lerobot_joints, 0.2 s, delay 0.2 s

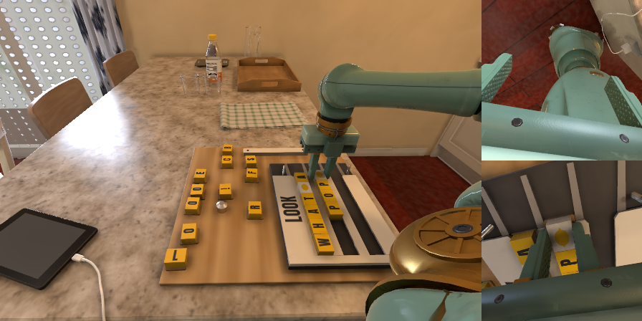R joints 58 106 -53 116 128 -98 -93, 333 -511 46, 0 0 -100, -70 -72 -1, 26. L joints 148 46 -86 114 -96 139 -156, 320 189 315, 0 0 -100, 0 -100 0, 110. Torso joints 275. Base. Head -45 36. Camera 154 -62 406, 57 -57 -59, -71 -71 0
{"right_j1.pos": 58.5, "right_j2.pos": 106.2, "right_j3.pos": -53.2, "right_j4.pos": 116.1, "right_j5.pos": 128.2, "right_j6.pos": -98.2, "right_j7.pos": -92.7, "right_grip.pos": 24, "left_j1.pos": 147.7, "left_j2.pos": 45.6, "left_j3.pos": -86.3, "left_j4.pos": 113.6, "left_j5.pos": -95.6, "left_j6.pos": 139.2, "left_j7.pos": -156.0, "left_grip.pos": 100, "t1.pos": 275.4, "forward.pos": 0.0, "left.pos": 0.0, "turn_left.pos": 0.0, "pan.pos": -45.0, "tilt.pos": 36.0}

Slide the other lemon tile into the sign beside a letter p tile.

{"right_j1.pos": 58.6, "right_j2.pos": 107.0, "right_j3.pos": -53.6, "right_j4.pos": 117.5, "right_j5.pos": 128.2, "right_j6.pos": -97.4, "right_j7.pos": -92.5, "right_grip.pos": 0, "left_j1.pos": 147.7, "left_j2.pos": 45.6, "left_j3.pos": -86.3, "left_j4.pos": 113.6, "left_j5.pos": -95.6, "left_j6.pos": 139.2, "left_j7.pos": -156.0, "left_grip.pos": 100, "t1.pos": 275.4, "forward.pos": 0.2, "left.pos": -0.1, "turn_left.pos": 0.0, "pan.pos": -44.9, "tilt.pos": 36.0}
